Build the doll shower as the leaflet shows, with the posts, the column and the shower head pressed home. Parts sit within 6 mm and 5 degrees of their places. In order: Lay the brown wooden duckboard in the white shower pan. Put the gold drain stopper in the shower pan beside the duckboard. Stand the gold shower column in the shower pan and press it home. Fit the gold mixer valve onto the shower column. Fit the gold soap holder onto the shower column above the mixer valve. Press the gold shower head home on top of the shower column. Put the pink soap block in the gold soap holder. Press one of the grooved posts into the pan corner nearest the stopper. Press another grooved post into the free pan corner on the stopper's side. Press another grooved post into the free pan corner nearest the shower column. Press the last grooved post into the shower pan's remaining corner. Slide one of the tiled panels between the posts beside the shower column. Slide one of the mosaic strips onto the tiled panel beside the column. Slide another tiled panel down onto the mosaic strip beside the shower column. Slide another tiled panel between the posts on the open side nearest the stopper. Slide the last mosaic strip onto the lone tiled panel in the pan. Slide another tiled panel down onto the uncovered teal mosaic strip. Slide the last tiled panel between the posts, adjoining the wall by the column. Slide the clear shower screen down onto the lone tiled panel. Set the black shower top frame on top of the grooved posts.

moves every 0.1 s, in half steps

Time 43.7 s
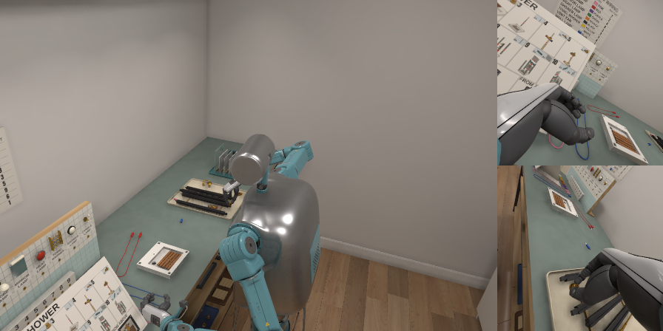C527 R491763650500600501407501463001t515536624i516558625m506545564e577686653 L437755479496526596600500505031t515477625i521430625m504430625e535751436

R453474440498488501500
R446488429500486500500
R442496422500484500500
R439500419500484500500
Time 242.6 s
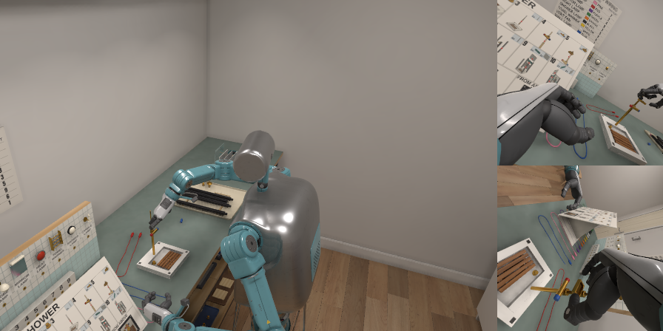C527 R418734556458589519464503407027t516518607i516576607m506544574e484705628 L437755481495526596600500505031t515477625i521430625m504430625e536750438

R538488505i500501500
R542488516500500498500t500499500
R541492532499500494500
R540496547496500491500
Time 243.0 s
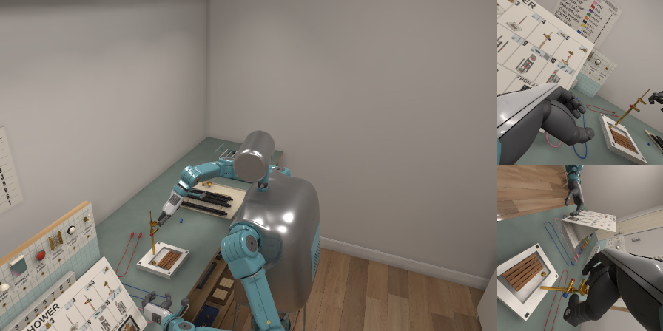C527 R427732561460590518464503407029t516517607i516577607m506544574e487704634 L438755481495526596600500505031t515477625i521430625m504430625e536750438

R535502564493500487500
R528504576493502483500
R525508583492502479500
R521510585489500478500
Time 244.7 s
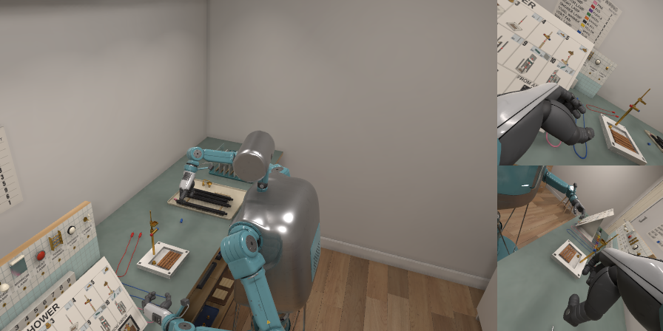C527 R442737609500600500464500407029t516516607i516577607m506544574e513705654 L437755481495526596600500505031t515477625i521430625m504430625e536751438

B500494500
B501485500
B503474500
R501502504 B504464500
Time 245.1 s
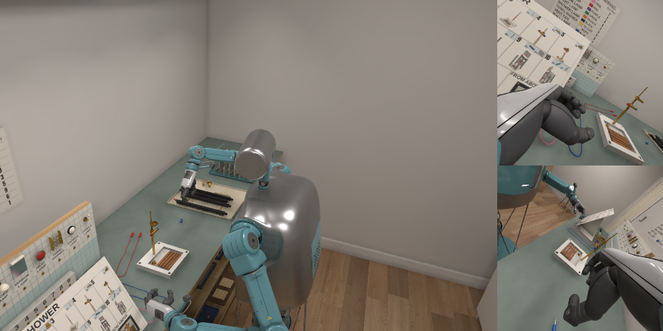C527 R444737615501600500464500407029t516516607i516577607m506544574e515705660 L439755487495526597600500505031t515477625i521430625m504430625e537751444

B504455501
B504448501
B505442501
B505438500
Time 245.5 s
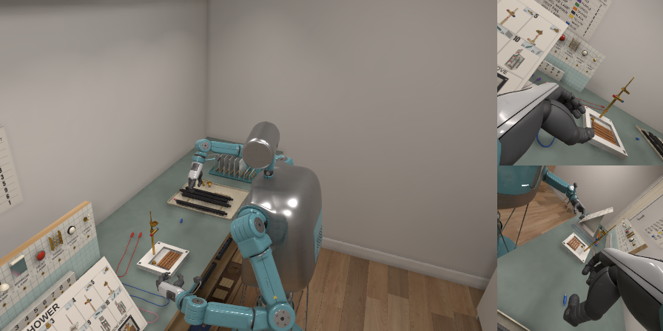C527 R450737637501600500464500407029t516516607i516577607m506544574e520705682 L445755509495526596600500505031t515477625i521430625m504430625e543751466

B505436500
B506436501
B506437501
B505440501
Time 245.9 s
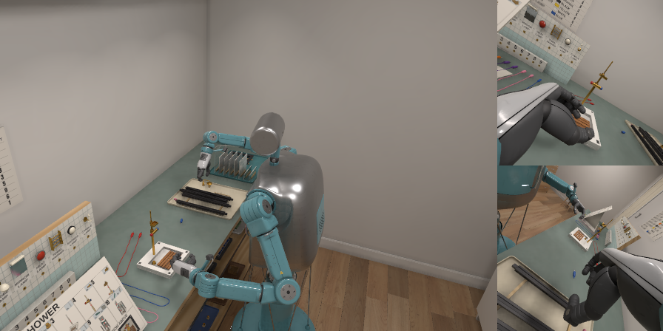C527 R456737665501600500464500407029t516516607i516577607m506544574e527705710 L452755537495526596600500505031t515477625i521430625m504430625e550751494

B505445500
B504451500
B503459500
B503468501
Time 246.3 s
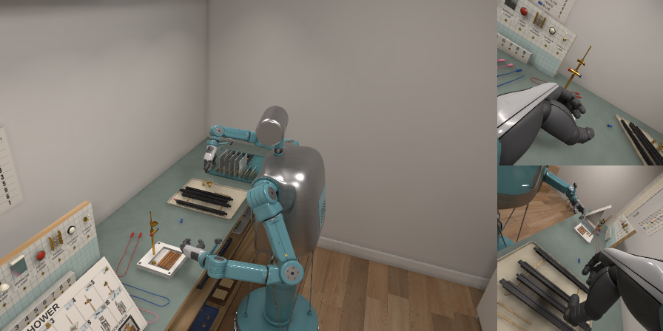C527 R462737687500600500464500407029t516516607i516577607m506544574e533705732 L458755559495526596600500505031t515477625i521430625m504430625e556751516

B502478501
B501489500
hold
hold
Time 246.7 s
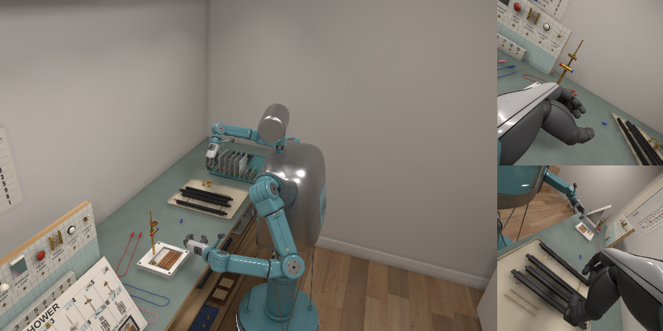C527 R464737693500600500464500407029t516516607i516577607m506544574e534705738 L459755565495526596600500505031t515477625i521430625m504430625e558751522

R500500498
hold
hold
hold
hold
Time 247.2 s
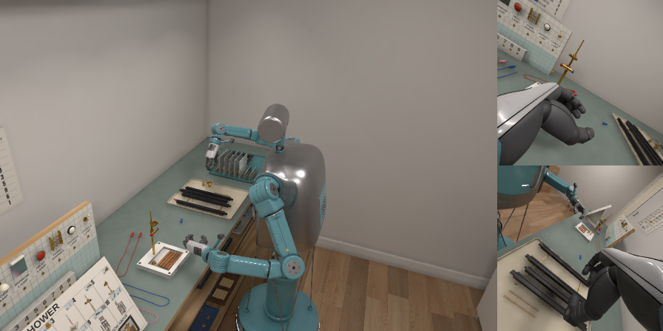C527 R463737692501600500464500407029t516516607i516577607m506544574e534705738 L459755564495526596600500505031t515477625i521430625m504430625e558751522

Rt500498504i500503506m500500504
Rt502491512i500512514m499501520
Rt501481516i502522516m498522542
Rt498476512i504524510m498555545
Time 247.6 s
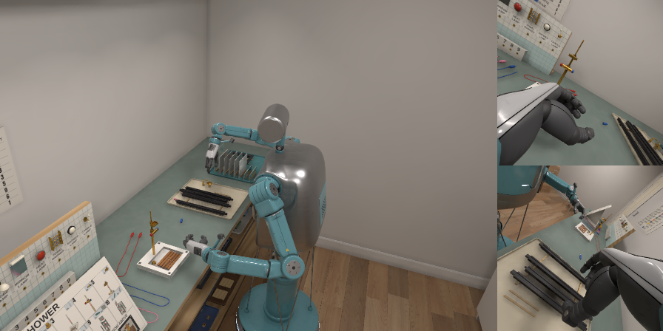C527 R463737692501600500464500407054t518504621i517595623m505551605e534705738 L459755564495526596600500505031t515477625i521430625m504430625e558751522

Rt499481506i505515504m499554531
Rt500489500i504506500m500541511
Rt499495499i502501500m500520500
hold
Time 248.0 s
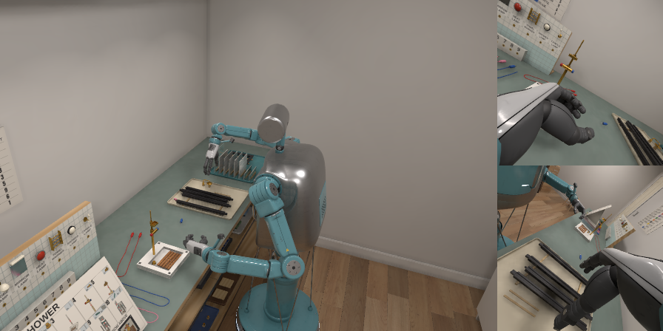C527 R463737692501600500464500407096t516488623i521604625m504604626e534705738 L459755564495526596600500505031t515477625i521430625m504430625e558751522

hold
hold
E498501
E481506
E451515
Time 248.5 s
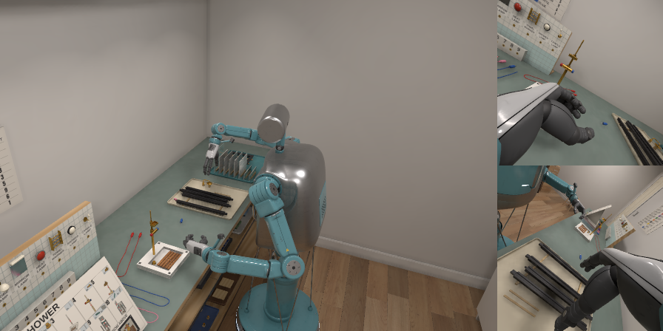C527 R463737692501600500464500407096t515488623i521606624m504606625e534705738 L459755564495526596600500505031t515477625i521430625m504430625e558751522

E420524
E400530
E399530
E419525
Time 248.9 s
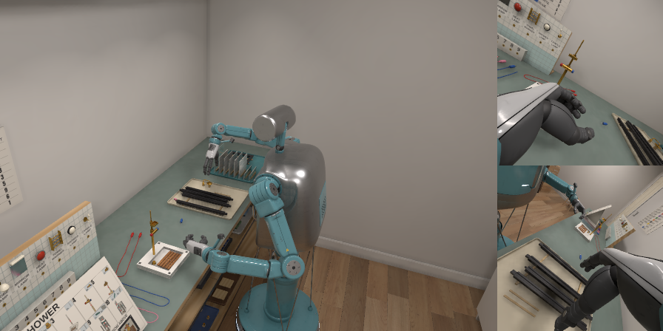C527 R463737692501600500464500407096t515488623i521606624m504606625e534705738 L459755564495526596600500505031t515477625i521430625m504430625e558751522

E451515
hold
hold
hold
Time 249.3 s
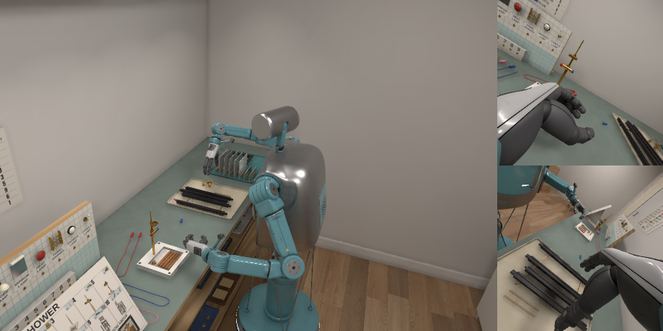C527 R463737692501600500464500407096t515488623i521606624m504606625e534705738 L459755564495526596600500505031t515477625i521430625m504430625e558751522

hold
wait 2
R496506507t500502501i500499501m500498501
R493512515t500507502i500497501m500496501
R487522527i500496501m500494500
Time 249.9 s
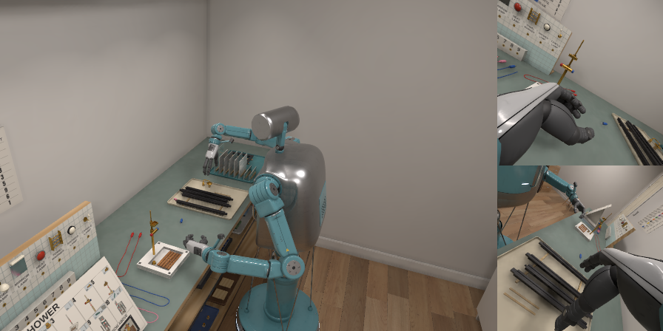C527 R463739694501600500464500407096t515489623i521604625m504605626e534705738 L459755564495526596600500505031t515477625i521430625m504430625e558751522

R481530538500498500500t500506501i500493501m500493500
R475538549t500509500m500490499
R471544556501498501500t500510500i500493500m500494500
R469546558501498501500i500490500m500491500
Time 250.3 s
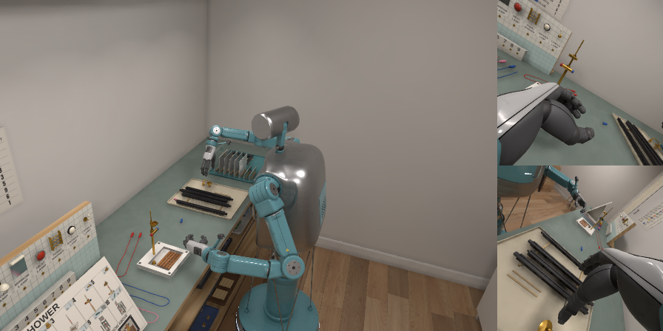C527 R458746704500600500465500406081t514499625i521596626m504595625e532708736 L459755564495526596600500505031t515477625i521430625m504430625e558751522

R469546558t501504499i500490499m500488500
R469544555t500502498i500490500m500488500
R472544549501498501500t500507499i500489500m500488500
R480544539t500510500i500488500m500488500
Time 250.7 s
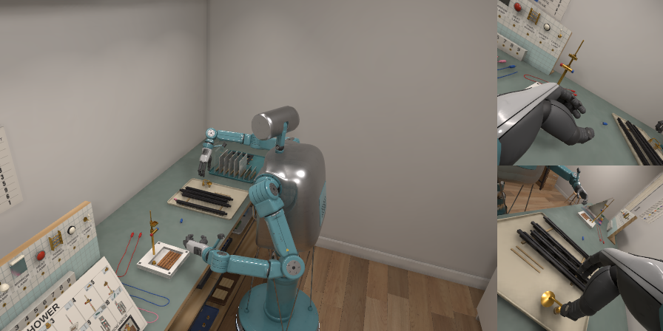C527 R451756715500600499467500406061t515506624i521583626m504582625e526710732 L459755564495526596600500505031t515477625i521430625m504430625e558751522

R484542529t500511500i500488500m500488500
R488540520t500511500i500493500m500495500
R491538511t500510500i500495500m500495500
R496534504t500510500i500495500m500496500
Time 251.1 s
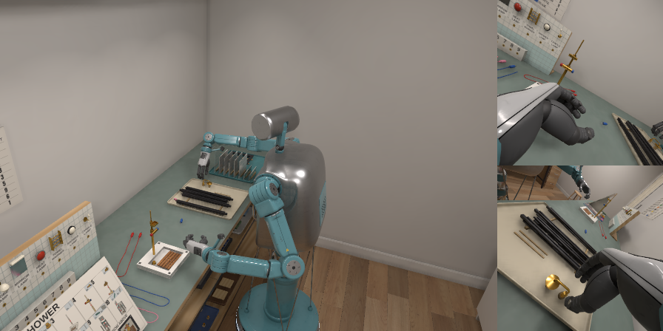C527 R449764720500600500467500406040t515517624i521573626m504572625e521712728 L459755564495526596600500505031t515477625i521430625m504430625e558751522

R497530503t500501500m500497500
R499524501t500501500i500498500
R499518501t500501500i500499500
R500512500t501506499i500497499m500498499
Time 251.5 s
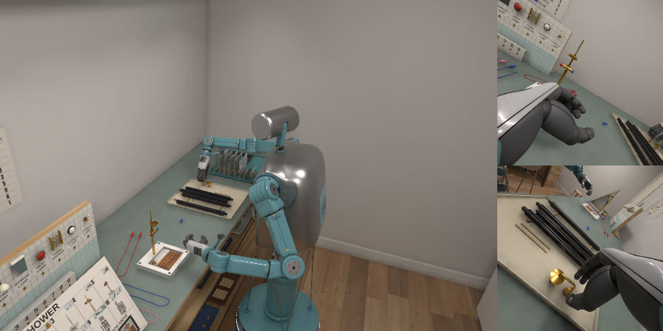C527 R448770720500600500467500406031t515522625i521568626m504569625e520714726 L459755564495526596600500505031t515477625i521430625m504430625e558751522

R500508500t500502500i500499500m500499500
Rt500503500i500498500
Rt499500500i500501500
Ri500501500
hold
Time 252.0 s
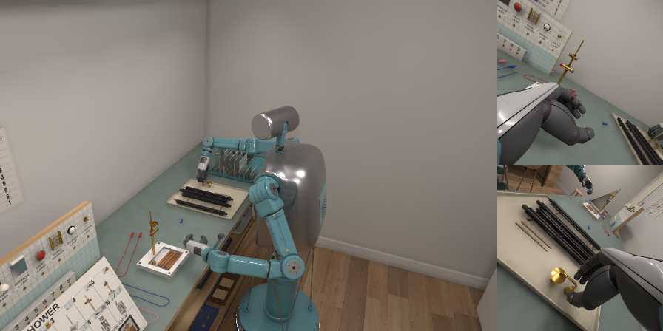C527 R448771720500600500467500406026t515526624i521567625m504568625e520715726 L459755564495526596600500505031t515477625i521430625m504430625e558751522

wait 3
R500502500t500501500
R501506499i500499500
R503508497
R501508499
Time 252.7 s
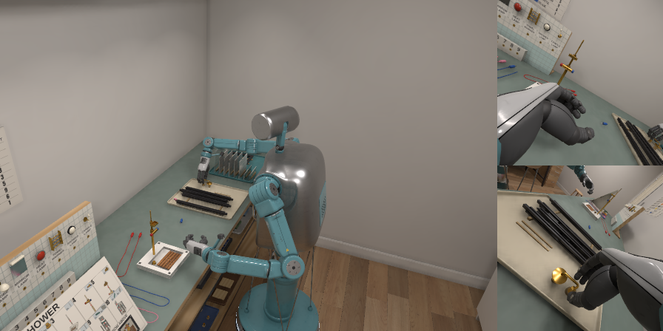C527 R449772720500600500467500406026t515527624i521567625m504568625e520715726 L459755564495526596600500505031t515477625i521430625m504430625e558751522

R501508499t500502500i500499500m500499500
R500508500t501506499i500497499m500498499
R500508500t500501500i500499500m500499500
R499508499t500499500
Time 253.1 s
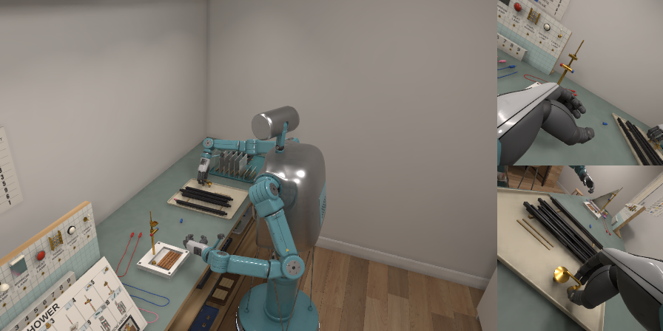C527 R449774720500600500467500406021t515530624i521565625m504567625e520716726 L459755564495526596600500505031t515477625i521430625m504430625e558751522

R500508500
R500508500i500501500
R500508500
R500508500
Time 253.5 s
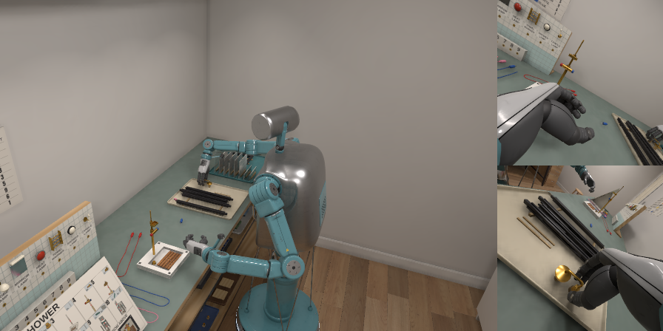C527 R449776720500600500467500406024t515528624i521566625m504567625e520717725 L459755564495526596600500505031t515477625i521430625m504430625e558751522

R500506500
R500504500
hold
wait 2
Rt500504500i500496500m500495500
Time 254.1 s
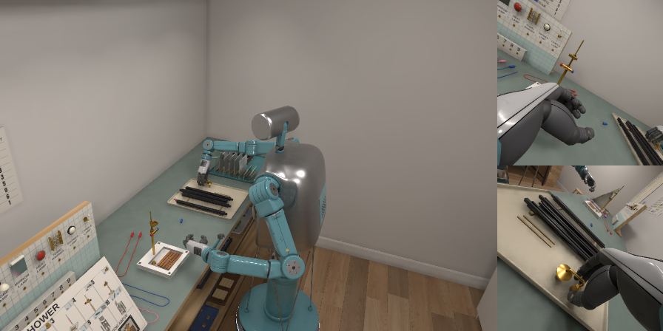C527 R449777720500600500467500406024t515527624i521567625m504567625e520717725 L459755564495526596600500505031t515477625i521430625m504430625e558751522

hold
Ri500496500m500495500
Rt500503500i500496500m500495500
Rt500503500i500496500m500495500
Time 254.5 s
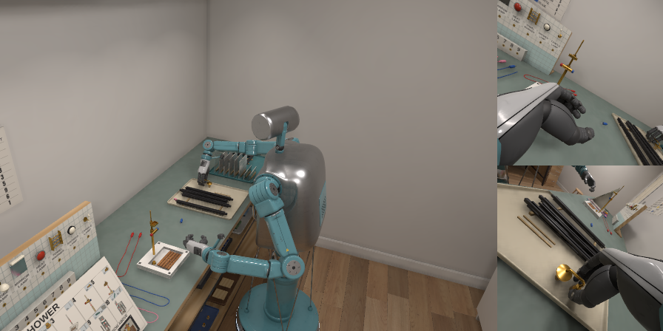C527 R449777720500600500467500406015t515531624i521562625m504561625e520717725 L459755564495526596600500505031t515477625i521430625m504430625e558751522

Rt500503500i500496500m500495500
Rt500503500i500495500m500495500
Rt500503500i500496500m500495500
Rt500504500i500495500m500495500
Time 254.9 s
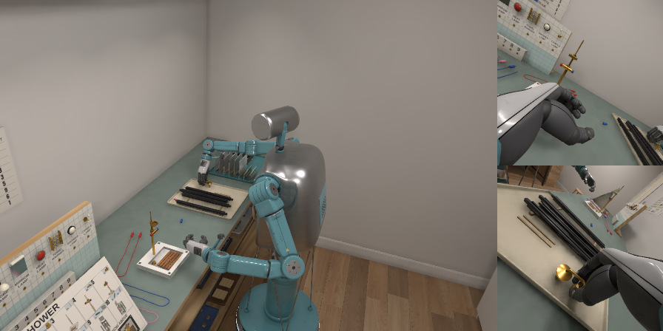C527 R449777720500600500467500406007t515534624i521557625m504556626e520717725 L459755564495526596600500505031t515477625i521430625m504430625e558751522

Rt500499500i500495500m500500499
Ri500495500
Rt500504499i500499499m500497498
Rt500508498i500497498m500495499
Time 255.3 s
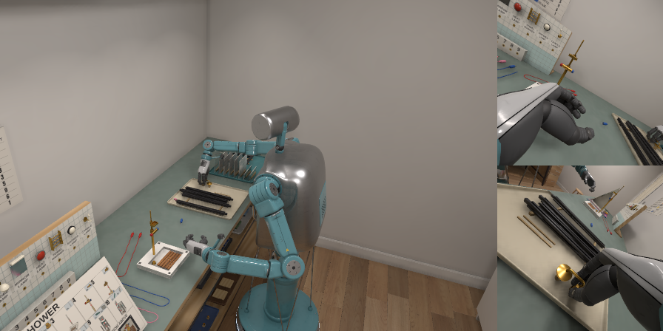C527 R449777720500600500467500406005t515534624i521553626m504556625e520717725 L459755564495526596600500505031t515477625i521430625m504430625e558751522

Rt500507498i500499498
Ri500498499
Rt500506499m500495498
Rt500505499
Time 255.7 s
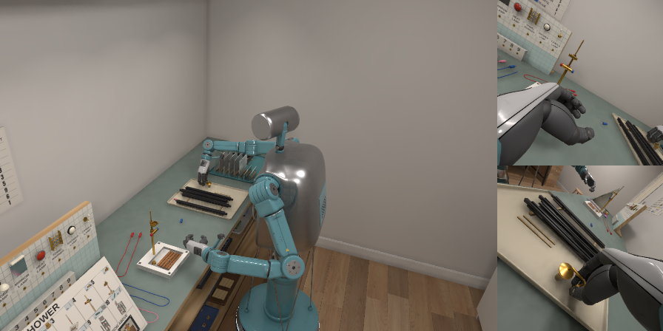C527 R449776720500600500467500406003t516536624i521552624m504555626e520717725 L459755564495526596600500505031t515477625i521430625m504430625e558751522

R500498500
R501494501
R500488500
R500482500m501494497
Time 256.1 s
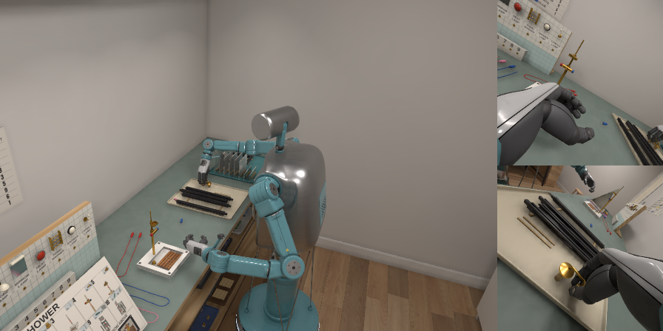C527 R449776720500600500467500406002t516536624i521552624m504555626e520717725 L459755564495526596600500505031t515477625i521430625m504430625e558751522

R500478500
R500474500e504482510
R500472500t498506498
R500474500
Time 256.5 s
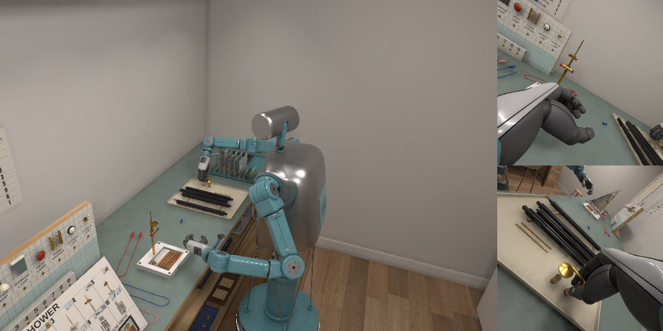C527 R449770720500600500467500406002t516536624i521552624m504554626e521714727 L459755564495526596600500505031t515477625i521430625m504430625e558750522

R500482500
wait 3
R500500500
hold
hold
